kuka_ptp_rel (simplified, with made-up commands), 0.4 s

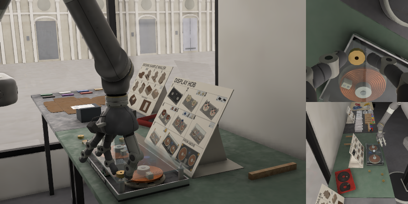R joints 61 40 11 116 -25 29 -153, 360 -371 937, 0 0 -100, -33 94 0, 31, tips 0 -28 176, 30 124 157, 0 26 178, -30 125 156. Torso joints 897. Base. Camera -5 -1200 1292, 49 85 -19, 86 -50 -4

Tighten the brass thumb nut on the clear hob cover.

PTP_REL {A1 0.04, A2 0.01, A3 0.01, A4 -0.01, A5 0.02, A6 0.00, A7 -0.05}
GRIP(21.5)
SET_thumb({thumb_x 0.0, thumb_y 4.4, thumb_z 0.1})
SET_index({index_x 0.0, index_y -1.0, index_z 0.5})
SET_middle({middle_x 0.0, middle_y -5.4, middle_z 0.1})
